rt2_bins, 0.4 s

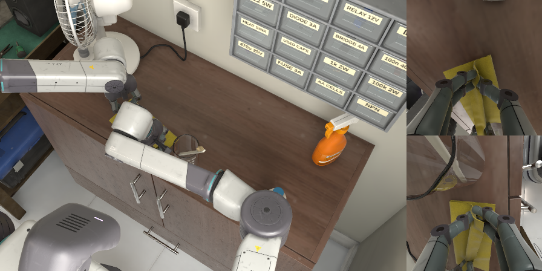R 544 193 825, 28 -3 -96, -95 11 -28, 0, tips 0 -7 146, 12 4 147, -12 3 148. L 591 338 828, -1 -7 -100, 85 -52 3, 0, tips 0 8 146, 12 -4 148, -12 -5 147. Camera 118 -215 1950, 41 25 -88, 53 -85 1

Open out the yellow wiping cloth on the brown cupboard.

0 128 128 128 128 128 128 255 128 128 128 128 128 128 128 128 128 128 128 128 128 128 128 255 128 128 128 128 128 128 128 128 128
